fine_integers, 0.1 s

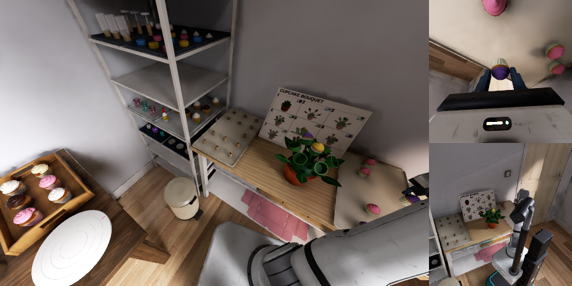R 457 -461 100, 19 -22 -95, 86 50 6, 43. Base. Camera -1 177 641, 64 23 -74, 34 -94 0
45660,-46113,9960,14316,24681,-1412,4296,0,0,0

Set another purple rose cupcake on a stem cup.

45373,-41442,13558,14681,24914,137,3299,1,-2,-1
